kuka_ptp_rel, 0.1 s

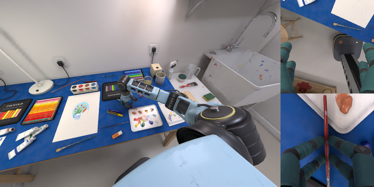R joints 40 30 -45 85 47 -98 -77, 504 -197 23, -2 -1 -100, -37 93 0, 3, tips 19 -11 130, 19 9 131, -19 10 131, -19 -10 131. L joints 120 57 -90 87 106 -115 123, 465 328 404, 0 0 -100, 0 -100 0, 112, tips 19 66 131, 19 -66 131, -19 -66 131, -19 66 131. Torso joints 656. Base. Head -34 49. Camera 118 -43 613, 54 -37 -75, -56 -83 0

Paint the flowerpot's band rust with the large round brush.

R: PTP_REL {A1 0.04, A2 0.08, A3 -0.08, A4 0.48, A5 -0.26, A6 -0.11, A7 0.32}
R: GRIP(0.0)
